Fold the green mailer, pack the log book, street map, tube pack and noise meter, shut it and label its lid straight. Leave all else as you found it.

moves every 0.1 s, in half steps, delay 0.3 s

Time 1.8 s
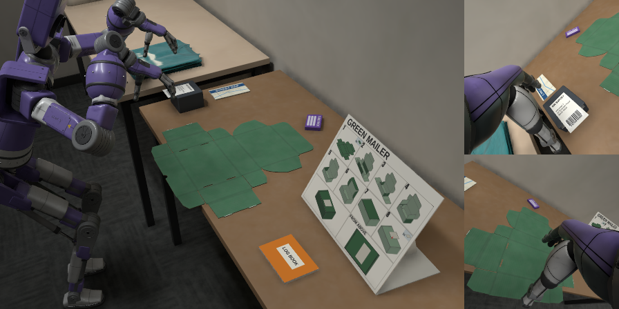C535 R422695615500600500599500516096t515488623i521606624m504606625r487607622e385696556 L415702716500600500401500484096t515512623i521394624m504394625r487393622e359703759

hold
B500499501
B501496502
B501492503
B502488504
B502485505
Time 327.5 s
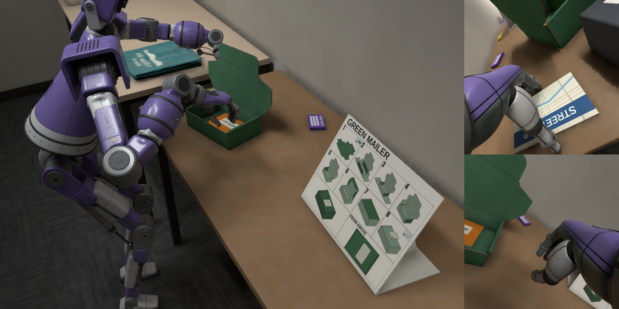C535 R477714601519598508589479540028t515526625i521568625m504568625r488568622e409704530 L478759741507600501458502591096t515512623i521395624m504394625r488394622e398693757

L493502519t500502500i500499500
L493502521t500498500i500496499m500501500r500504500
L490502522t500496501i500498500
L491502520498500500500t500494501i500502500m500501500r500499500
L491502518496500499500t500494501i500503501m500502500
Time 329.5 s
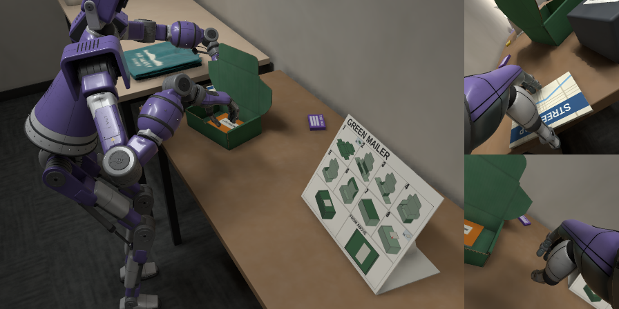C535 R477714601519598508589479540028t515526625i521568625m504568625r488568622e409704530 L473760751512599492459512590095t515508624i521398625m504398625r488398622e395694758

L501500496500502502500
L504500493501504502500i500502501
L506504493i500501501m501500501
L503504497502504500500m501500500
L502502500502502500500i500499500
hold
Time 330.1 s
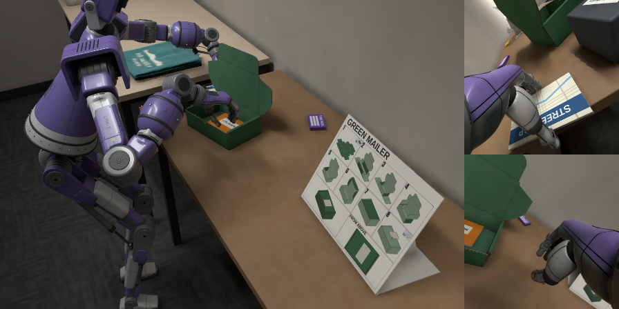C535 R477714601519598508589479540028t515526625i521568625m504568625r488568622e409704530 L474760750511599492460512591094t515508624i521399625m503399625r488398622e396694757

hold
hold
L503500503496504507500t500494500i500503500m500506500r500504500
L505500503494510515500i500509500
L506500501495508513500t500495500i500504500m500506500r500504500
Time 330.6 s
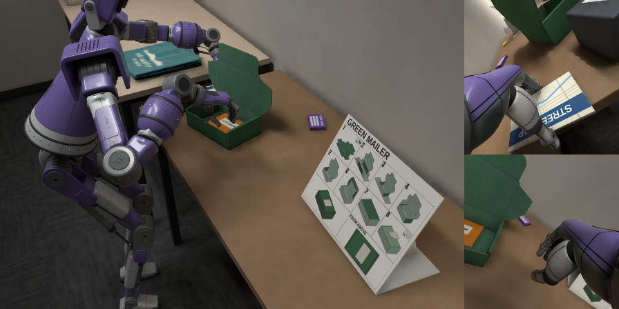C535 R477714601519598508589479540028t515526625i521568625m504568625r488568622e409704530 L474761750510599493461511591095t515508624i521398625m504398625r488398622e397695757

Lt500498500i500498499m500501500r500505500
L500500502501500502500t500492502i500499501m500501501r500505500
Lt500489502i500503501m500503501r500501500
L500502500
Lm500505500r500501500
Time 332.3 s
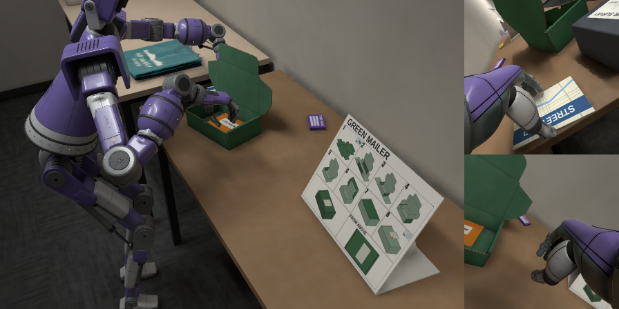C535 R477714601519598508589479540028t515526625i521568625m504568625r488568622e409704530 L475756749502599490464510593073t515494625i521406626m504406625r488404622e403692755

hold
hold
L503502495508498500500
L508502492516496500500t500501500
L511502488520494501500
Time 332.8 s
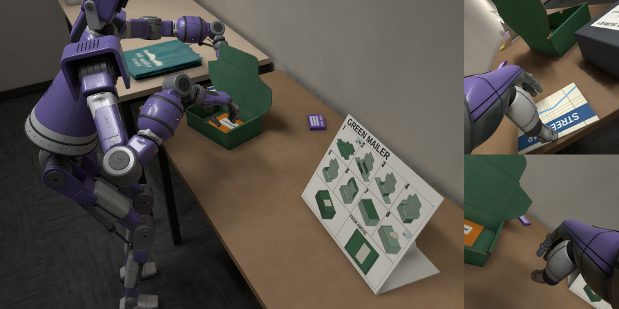C535 R477714601519598508589479540028t515526625i521568625m504568625r488568622e409704530 L475753748502599490464510593077t515499625i521407625m504407625r488406622e401691756

L513504489520496501500
L510508486525498506500
L508510485530500512500
L507512487528500511500
L504512493520500509500
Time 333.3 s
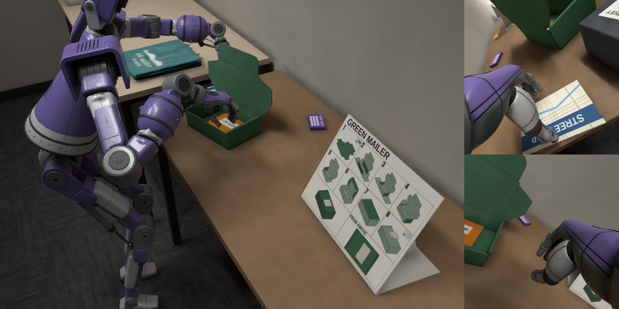C535 R477714601519598508589479540028t515526625i521568625m504568625r488568622e409704530 L478754746501600505461496592078t515500624i521407625m504407625r488406622e400690757

L500508502511500505500
L496504509
L492502517
L491500520
L491500520
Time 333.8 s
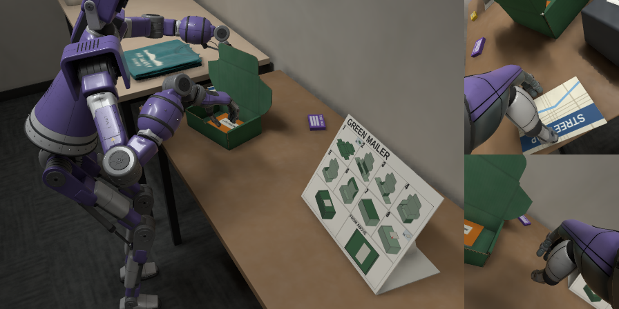C535 R477714601519598508589479540028t515526625i521568625m504568625r488568622e409704530 L478756745493597523462476589078t515500624i521407625m504407625r488406622e404689756

L491502520
L491500520
L491500518
L494500517
L495500511
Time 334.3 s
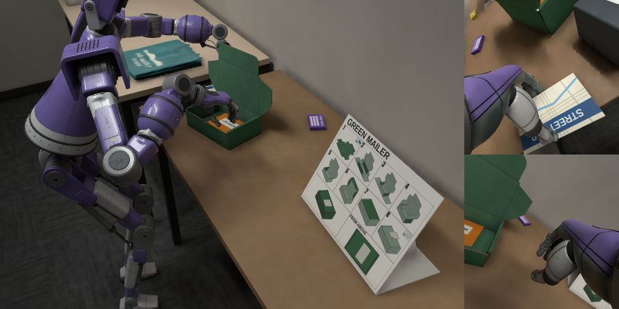C535 R477714601519598508589479540028t515526625i521568625m504568625r488568622e409704530 L476756750494597523462476589078t515500624i521407625m504407625r488406622e402688757

L497500505
hold
hold
L500486498
L503474495500498500500
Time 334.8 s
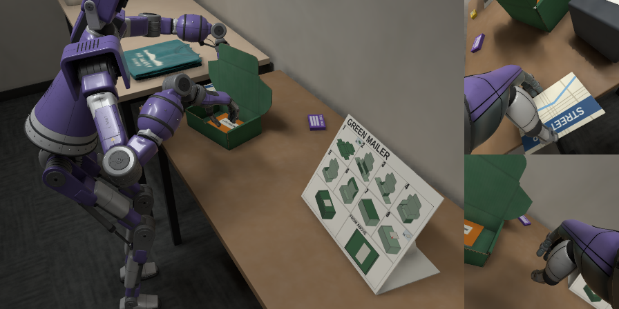C535 R477714601519598508589479540028t515526625i521568625m504568625r488568622e409704530 L474756753494597523462476589078t515500624i521407625m504407625r488406622e401688758

L503470497499484506500e503482505
L502476500497470512500
L501480504498464516500
L501484502498464516500
L501486502496464516500
L501490504497464514500
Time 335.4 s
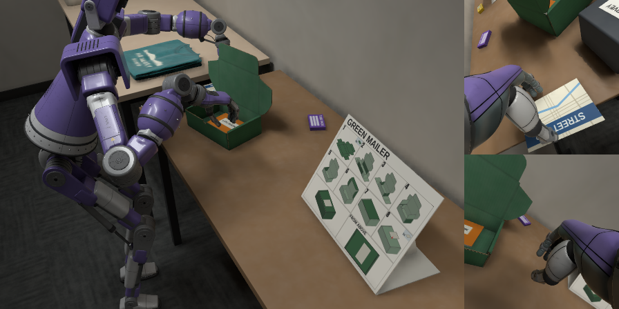C535 R477714601519598508589479540028t515526625i521568625m504568625r488568622e409704530 L475751753487597521454475585078t515500624i521407625m504407625r488406622e401685758

L499494504499462514500
L499498504499462514500
L499500504497464514500
L497502505497464514500
L495502505499464512500
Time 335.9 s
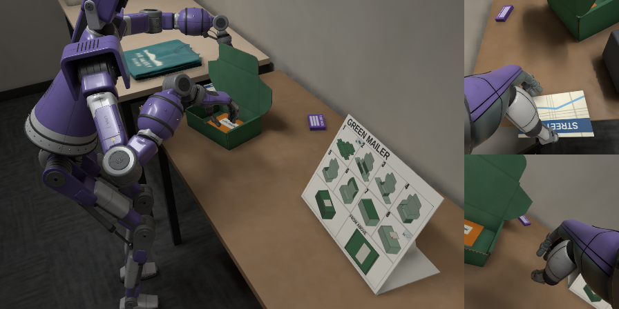C535 R477714601519598508589479540028t515526625i521568625m504568625r488568622e409704530 L474748753468594512432469566078t515500624i521407625m504407625r488406622e403684758

L495502505499464512500
L495500503499464512500
L493502502499466512500
L495502503500478508500
hold
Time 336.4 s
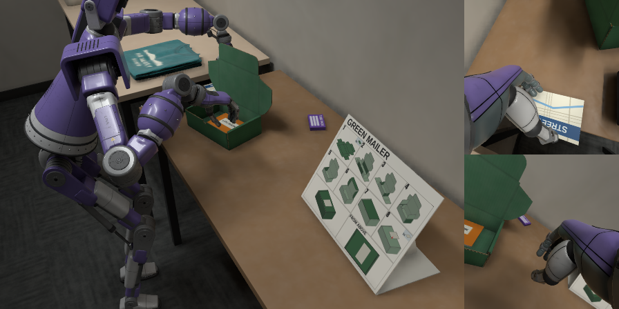C535 R477714601519598508589479540028t515526625i521568625m504568625r488568622e409704530 L473748754456590497418461541078t515500624i521407625m504407625r488406622e403684758

L500498500500498500500
hold
L500500500
L500502500500498500500t500498500i500504500m500503500r500503500
L497500503499486504500t500492500i500509500m500508500r500508500e497492503
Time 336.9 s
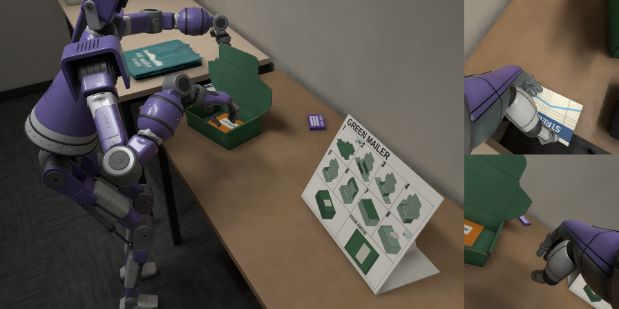C535 R477714601519598508589479540028t515526625i521568625m504568625r488568622e409704530 L472748754452587488414456527078t515500624i521407625m504407625r488406622e403684758

L493500504500472510500t500488500i500513500m500512500r500512500e494490507
L492500506499464512500t500489500i500512500m500512500r500512500e492494506
L493502504499462512500t500490500i500505500m500505500r500505500e491498504
L492500506500460510500t500497500i500504500m500505500r500505500
L492504506500462510500t500497500
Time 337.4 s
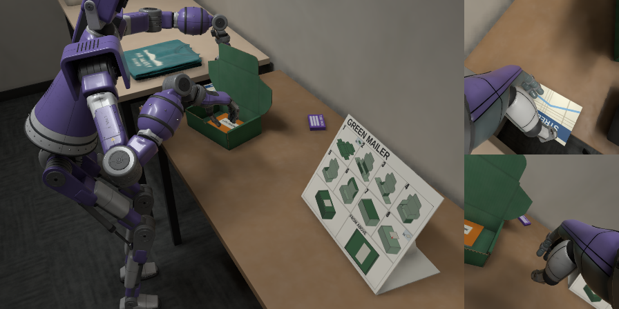C535 R477714601519598508589479540028t515526625i521568625m504568625r488568622e409704530 L471748754450585483414453518063t515493625i521415625m504414625r488414622e402683759

L494502509500462510500m500501500
L494500509500462510500t500490498i500506499m500503499
L494500509500462510500t500499500i500501500m500501500
L496502509500462510500i500499500
L498500510500462508500m500499501
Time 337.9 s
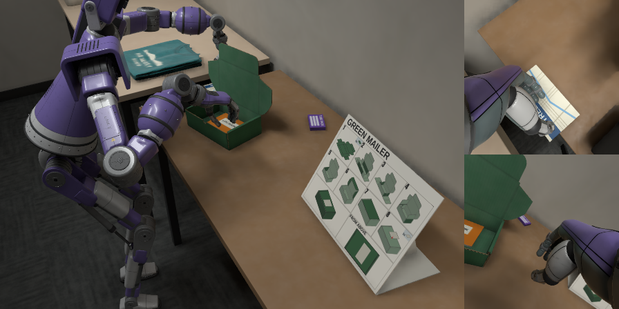C535 R477714601519598508589479540028t515526625i521568625m504568625r488568622e409704530 L469748755451580467417445492046t515485625i521423625m504423625r488422622e400683760

L498500510500462508500m500499500
L497500512500462508500
L497502512502462509500
L497502514502462509500
L497500512500462508500
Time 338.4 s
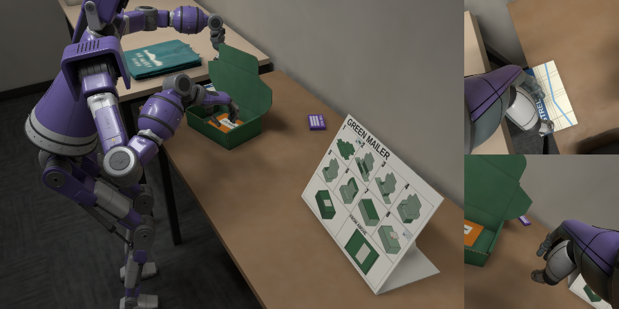C535 R477714601519598508589479540028t515526625i521568625m504568625r488568622e409704530 L468748757460576449432438462044t515483624i521424625m504423626r488423622e398682761

L499500512500462508500
L499502512500462508500
L499502512502462509500e495490503
L498502510502460507500
L500502508502462507500
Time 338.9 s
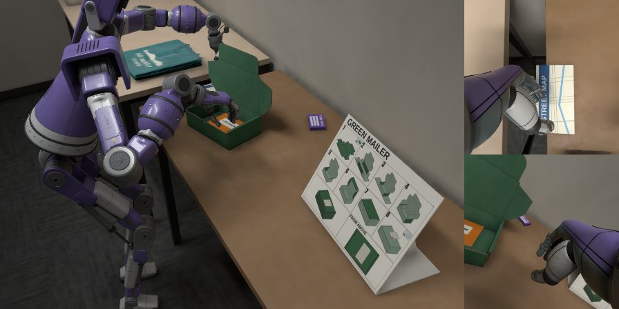C535 R477714601519598508589479540028t515526625i521568625m504568625r488568622e409704530 L468748760474574437454434441044t515483625i521424625m504423625r488423622e396682762

L498504510502462507500
L500502508502462507500
L499502506501462506500
L499504504501460504500
L497506503503460505500
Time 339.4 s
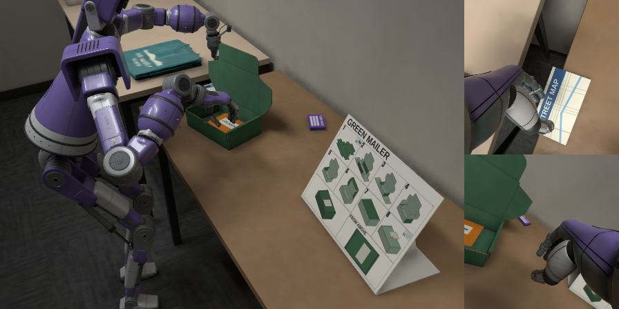C535 R477714601519598508589479540028t515526625i521568625m504568625r488568622e409704530 L469749762493574433482433428044t515483625i521424625m504423625r488423622e395680762

L498508501503462505500
L498510500503462505500
L500510500503460505500
L500510500503464505500
L500506502501476502500
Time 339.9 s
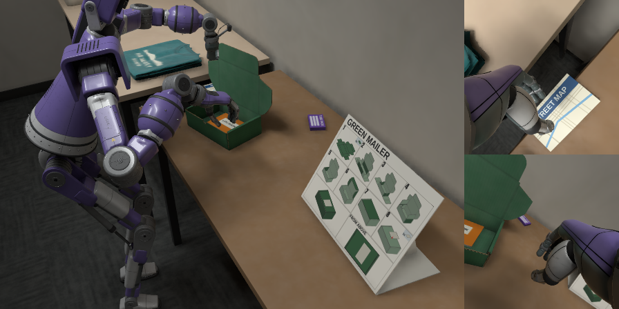C535 R477714601519598508589479540028t515526625i521568625m504568625r488568622e409704530 L469750763513575435511434426044t515483625i521424625m504423625r488423622e392680763

hold
L500500500
hold
hold
hold
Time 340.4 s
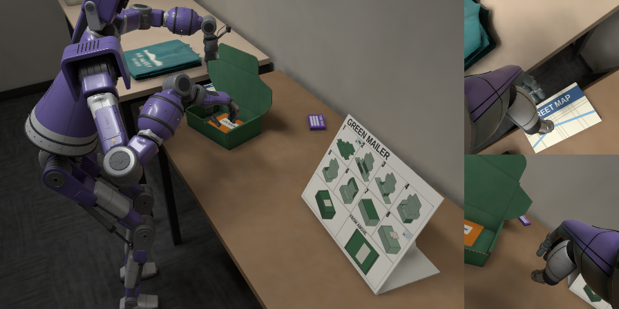C535 R477714601519598508589479540028t515526625i521568625m504568625r488568622e409704530 L469752764527577441532436430044t515483625i521424625m504423625r488423622e392681763

L500516502498500500500
L501532502496500499500
L500536502496500499500
L500532500495500497500
L501526494489500495500
L505520489483500492500
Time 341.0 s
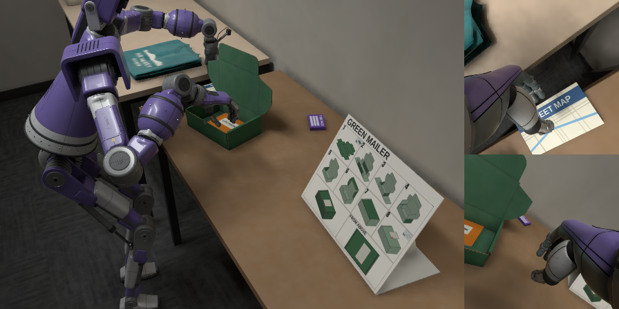C535 R477714601519598508589479540028t515526625i521568625m504568625r488568622e409704530 L470756764527575440531434431044t515483625i521424625m504423625r488423622e392682763

L505510489482500491500
L505504489483500492500
L502500492489500495500e500496500
hold
hold
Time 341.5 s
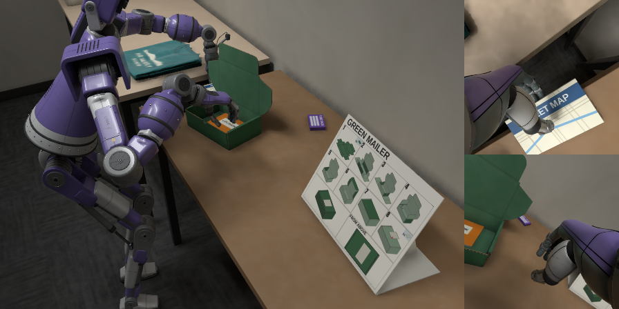C535 R477714601519598508589479540028t515526625i521568625m504568625r488568622e409704530 L470761762531566431527425440044t515483625i521424625m504423625r488423622e393686762

hold
Lt500497500i500502500m500503500r499503500
Lt500494500i500504500m500505500r499505500
Li500504500m500505500r500505500
Lt500495500i500504500m500505500r500505500
Lt500496500i500504500m500505500r500505500
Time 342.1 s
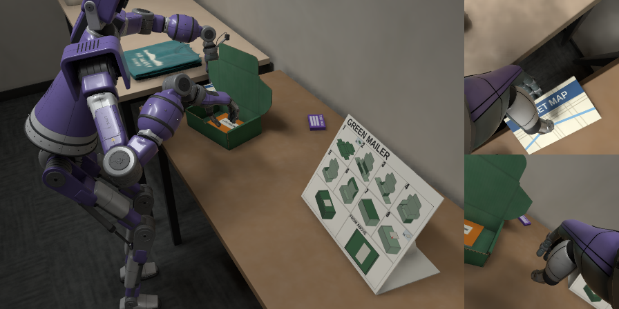C535 R477714601519598508589479540028t515526625i521568625m504568625r488568622e409704530 L471761761532563429526422443042t515482625i521425625m504425625r487424622e393685762

Lt500496500i500504500m500505500r500505500
Lt500495500i500504500m500505500r500505500
Lt500495500i500504500m500505500r500505500
Lt500495500i500504500m500505500r500505500
Lt500495500i500504500m500505500r500505500
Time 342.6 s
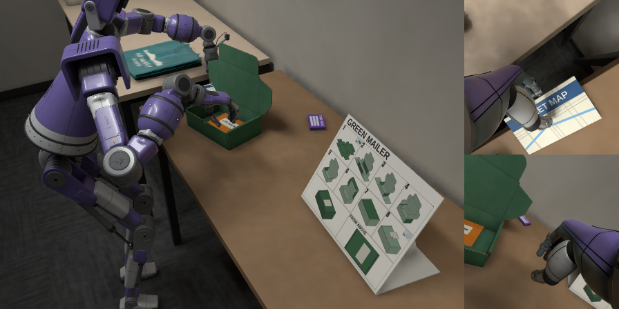C535 R477714601519598508589479540028t515526625i521568625m504568625r488568622e409704530 L471761761532563429526422443027t515475625i521431625m504433625r487433622e393685762

Lt500495500i500504500m500505500r500505500
Lt500495500i500504500m500505500r500506500
Lt499495500i500504500m500505500r500506500
Lt499500500i500504500m500505500r500500499
Li500504500m500501500
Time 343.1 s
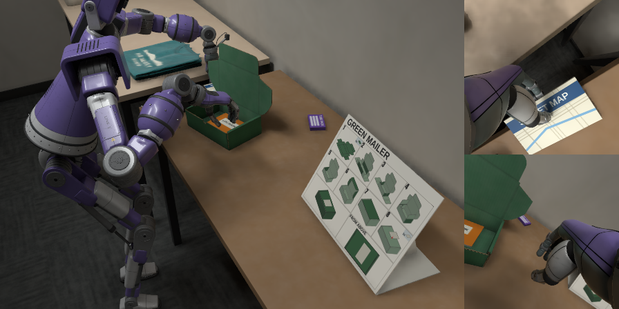C535 R477714601519598508589479540028t515526625i521568625m504568625r488568622e409704530 L471761761532563429526422443013t516467625i521437625m504441625r487440622e393685762

Li500504500m500500499
Lt500496499i501500500m500502499
Lt501491498i500501499m500503499
Lt501487497i500503499m500504499
Lt501488496i499505498m500505498r501501500
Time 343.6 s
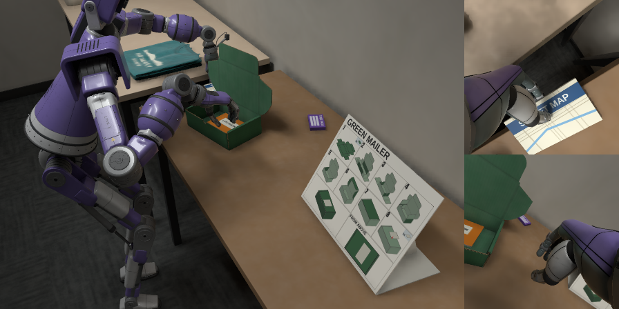C535 R477714602519598508589479540028t515526625i521568625m504568625r488568622e409704530 L471761761532563429526422443010t515468625i521442625m504443626r487440621e393685762

L500494498t501487496i499507498m500506498r501502499
L500488498
L503482497
L503480497
L504476493
